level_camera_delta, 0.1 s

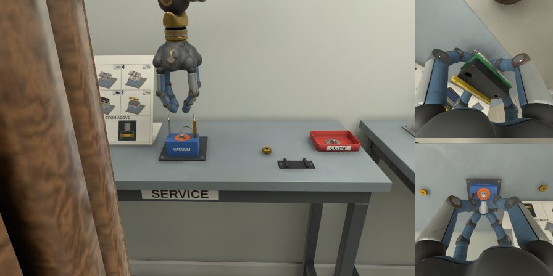R -85 303 868, 0 100 0, -67 0 74, 27, tips 0 -24 179, 23 0 178, 0 23 179, -23 0 179. L -440 414 805, 0 100 1, -5 1 -100, 36, tips 0 32 176, 51 1 178, -1 -24 173, -52 1 177. Base. Camera 465, -1 43 90, 100 2 0

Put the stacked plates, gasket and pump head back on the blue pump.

R500500500500500500499t500500500i500501500m500500500r500500500 L500498500500500500485t500494498i469501486m499502499r529504489 B500500500
